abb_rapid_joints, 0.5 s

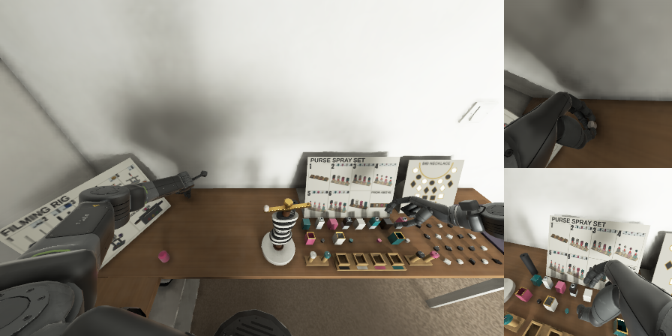R joints 69 62 -88 60 141 -50 -31, 531 -386 963, -14 56 -82, 97 24 0, 41, tips 14 19 124, 24 75 125, 6 74 125, -10 41 66, -22 40 59. L joints 57 45 -89 50 40 -48 90, 546 508 784, 0 0 -100, -58 -82 0, 6, tips 15 -36 124, 24 -60 126, 6 -54 125, -10 -41 57, -22 -41 52. Torso joints 396. Base. Head 15 42. Camera 74 21 1495, 72 20 -66, 26 -97 0
T_ROB_R: MoveAbsJ [68.8,61.6,-87.6,60.0,141.5,-49.6,-31.0], vmax, fine, tool0;
T_ROB_R: g_MoveTo 40.6;
T_ROB_R: Set_thumb [14.2,19.1,123.9];
T_ROB_R: Set_index [23.5,74.8,124.9];
T_ROB_R: Set_middle [6.4,74.5,125.1];
T_ROB_R: Set_ring [-9.7,40.5,65.8];
T_ROB_R: Set_little [-21.7,39.5,59.2];
T_ROB_L: MoveAbsJ [56.9,44.8,-89.2,50.3,40.4,-48.1,89.8], vmax, fine, tool0;
T_ROB_L: g_MoveTo 5.8;
T_ROB_L: Set_thumb [14.9,-36.1,124.2];
T_ROB_L: Set_index [24.2,-59.6,125.9];
T_ROB_L: Set_middle [5.9,-54.2,124.9];
T_ROB_L: Set_ring [-9.6,-41.3,57.3];
T_ROB_L: Set_little [-21.5,-40.9,52.0];
Set_torso [396.0];
Set_base [0.0,0.0,0.0];
Set_head [15.1,41.5];

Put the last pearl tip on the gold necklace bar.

T_ROB_R: g_MoveTo 40.9;
T_ROB_R: Set_thumb [13.7,19.2,123.8];
T_ROB_R: Set_middle [6.4,75.1,125.0];
T_ROB_R: Set_ring [-9.7,40.6,65.4];
T_ROB_R: Set_little [-21.3,39.5,58.6];
T_ROB_L: MoveAbsJ [64.0,56.8,-90.1,85.0,36.6,-66.3,96.9], vmax, fine, tool0;
T_ROB_L: g_MoveTo 0.0;
T_ROB_L: Set_thumb [16.6,-52.0,118.1];
T_ROB_L: Set_index [22.0,-49.4,122.5];
T_ROB_L: Set_middle [5.4,-49.0,121.8];
T_ROB_L: Set_ring [-10.6,-42.3,56.3];
T_ROB_L: Set_little [-21.4,-41.5,50.7];
Set_base [0.1,-0.1,0.0];
Set_head [15.2,41.5];
